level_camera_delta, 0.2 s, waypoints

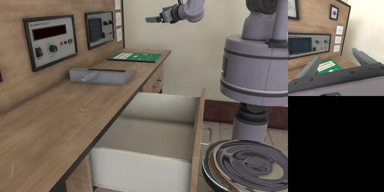R 64 67 1279, -57 10 82, 74 -36 56, 110. Camera 1083, 0 37 93, 100 1 0

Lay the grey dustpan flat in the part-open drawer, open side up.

R478512467485501501500
